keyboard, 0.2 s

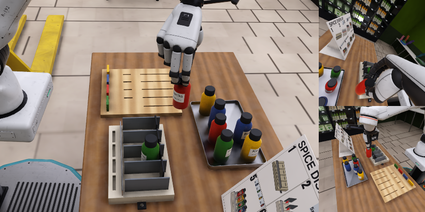R 105 553 787, 1 100 -1, -35 -1 -94, 25, tips 21 42 176, 34 88 178, 9 88 178, -15 61 79, -31 60 72. Base. Camera 1644, 4 65 76, 100 -6 0

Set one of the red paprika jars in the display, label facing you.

> a18 f1 s5 e8 x15
